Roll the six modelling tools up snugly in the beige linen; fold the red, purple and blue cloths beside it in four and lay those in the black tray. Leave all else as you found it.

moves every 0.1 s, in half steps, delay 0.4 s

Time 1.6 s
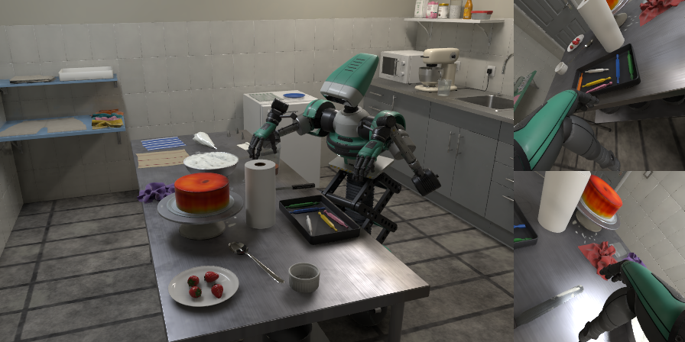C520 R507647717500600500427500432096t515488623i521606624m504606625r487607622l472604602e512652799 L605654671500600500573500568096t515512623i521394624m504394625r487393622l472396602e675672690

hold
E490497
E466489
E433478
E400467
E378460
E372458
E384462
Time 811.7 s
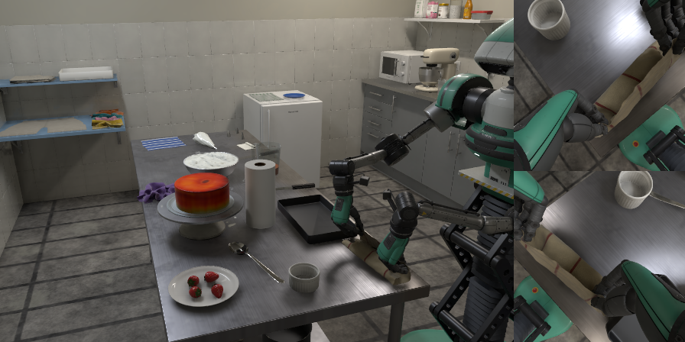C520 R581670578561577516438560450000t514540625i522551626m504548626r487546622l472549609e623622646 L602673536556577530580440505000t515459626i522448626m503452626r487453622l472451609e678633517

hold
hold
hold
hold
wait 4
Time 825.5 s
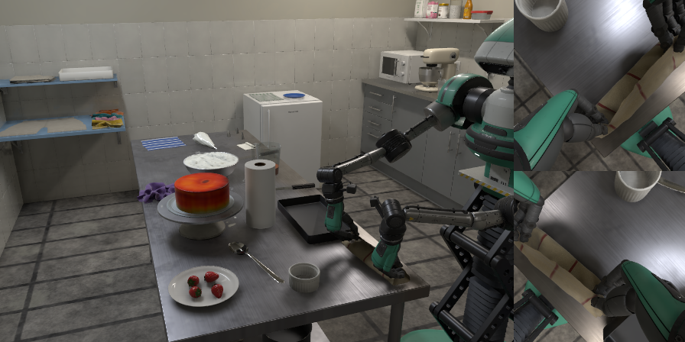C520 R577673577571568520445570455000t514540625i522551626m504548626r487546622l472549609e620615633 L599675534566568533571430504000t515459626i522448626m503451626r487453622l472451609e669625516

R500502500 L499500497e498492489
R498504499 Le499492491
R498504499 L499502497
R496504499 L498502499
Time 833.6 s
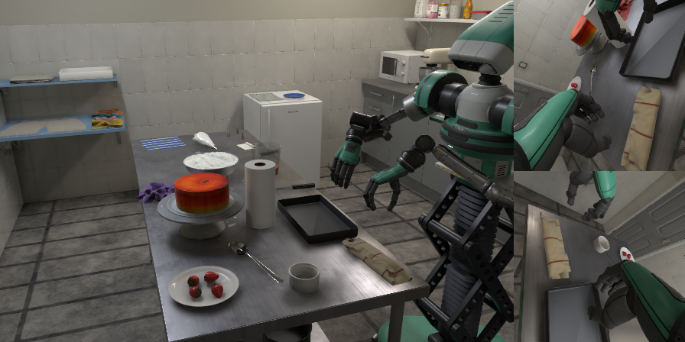C520 R572639614484599506461500408032t515524624i521571625m504570625r487571622l473573609e614617709 L589639563495598480596500473032t515476624i521430625m504430625r488429621l472427609e678624521

B510433501
B510431501
B510431500
B509431500
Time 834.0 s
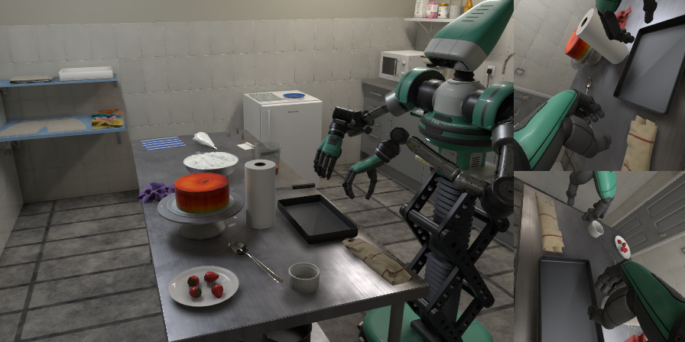C520 R560639637484599506461500408032t515524624i521571625m504570625r487571622l473573609e602617733 L577639587495598480596500473032t515476624i521430625m504430625r488429621l472427609e666624545

B509431500
B509432501
B510433501
B509435500
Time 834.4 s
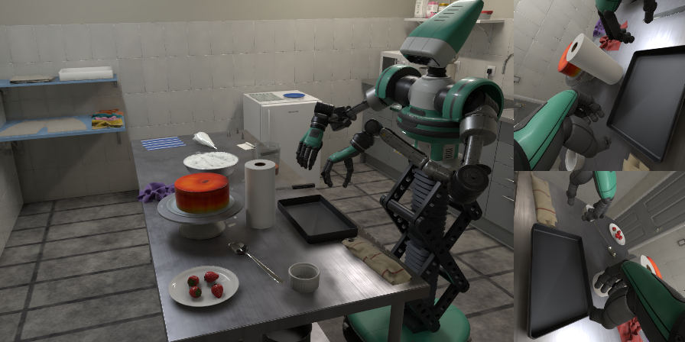C520 R546639663484599506461500408032t515524624i521571625m504570625r487571622l473573609e589617759 L564639613495598480596500473032t515476624i521430625m504430625r488429621l472427609e653624570

B509438500
B508442500
B508445501
B507449500
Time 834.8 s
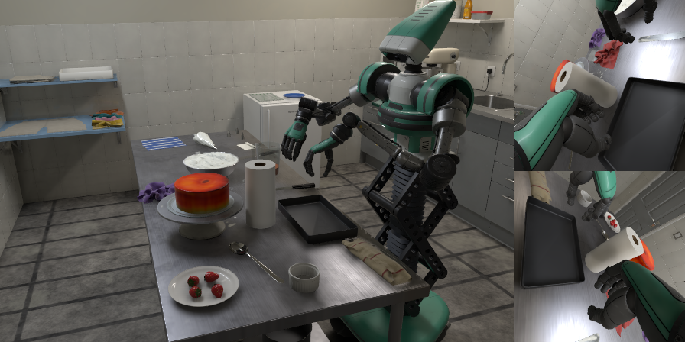C520 R532639692484599506461500408032t515524624i521571625m504570625r487571622l473573609e576617784 L549639641495598480596500473032t515476624i521430625m504430625r488429621l472427609e640624596

B507454500
B506459500
B505464501
B504470500
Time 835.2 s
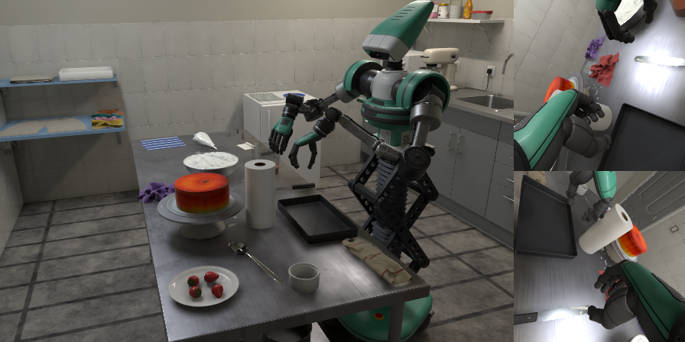C520 R523639709484599506462499408032t515524624i521571625m504570625r487571622l473573609e565617805 L540639659495598480596500474032t515476624i521430625m504430625r488429621l472427609e630624617

B503476500
B503481500
B502487500
hold
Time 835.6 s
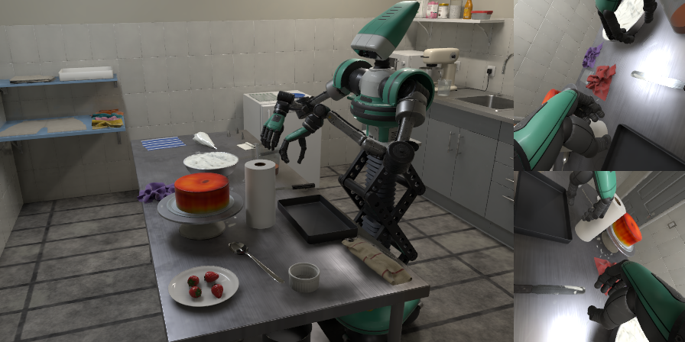C520 R515639725484599506462499408032t515524624i521571625m504570625r487571622l473573609e557617818 L532639674495598480596499474032t515476624i521430625m504430625r488429621l472427609e623624630

hold
hold
hold
hold
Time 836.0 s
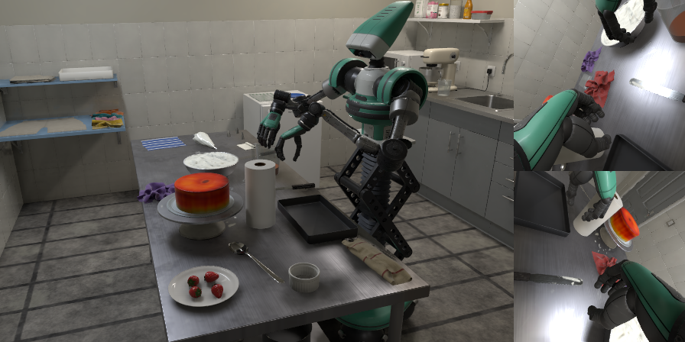C520 R513639729484599506462499408032t515524624i521571625m504570625r487571622l473573609e555617823 L530639678495598479596499474032t515476624i521430625m504430625r488429621l472427609e620624636

hold
R499502502 L499502502
R500514500e501518498 L500514500e499518504
R501532498e499540496 L501532498e498540506
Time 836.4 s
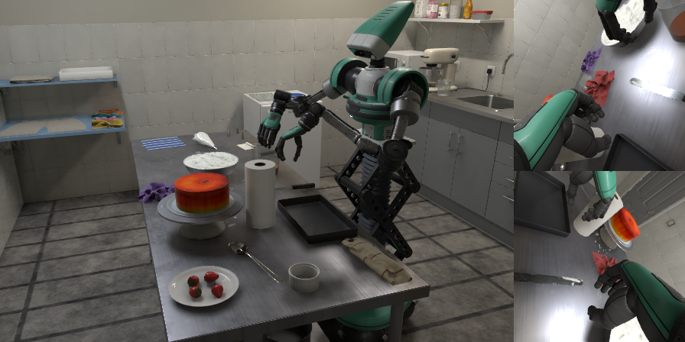C520 R513639728484599506462500408032t515524624i521571625m504570625r487571622l473573609e555617823 L531639677495598480596500474032t515476624i521430625m504430625r488429621l472427609e620624635

R501548498e499554496 L501548498e498556506
R498550499e499554497 L498550499e499556504
R499546502500500500500e498550499 L497546501500500500500e497552503
R502534501e494548498 L501534503e493550502
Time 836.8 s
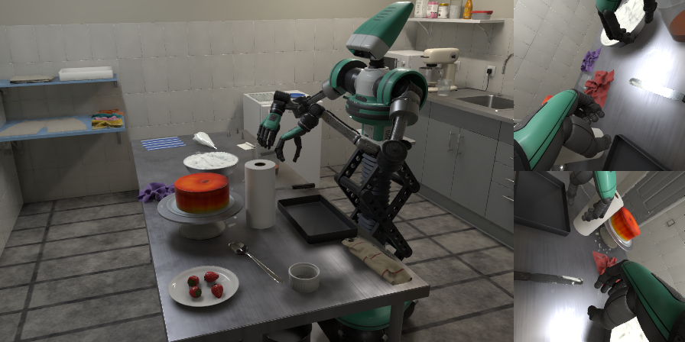C520 R513643728484599506462500408032t515524624i521571625m504570625r487571622l473573609e555621823 L531643677495598480596500474032t515476624i521430625m504430625r488429621l472427609e620628636

R502516501e492536497 L502516501e491538501
Le493518502
hold
L502498501
